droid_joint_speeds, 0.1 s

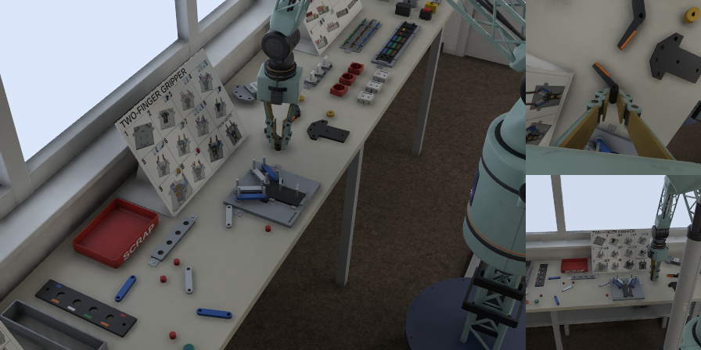R joints -4 50 115 0 15 77, 716 49 826, 0 0 -100, -96 -28 0, 18. Torso joints 192. Base. Camera -1 1554 2105, 35 -68 -65, -89 -46 0

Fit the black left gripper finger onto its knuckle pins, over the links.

[0.00, -0.04, 0.01, 0.00, 0.03, 0.00, 1.00, 0.000, 0.000, 0.000, 0.00]
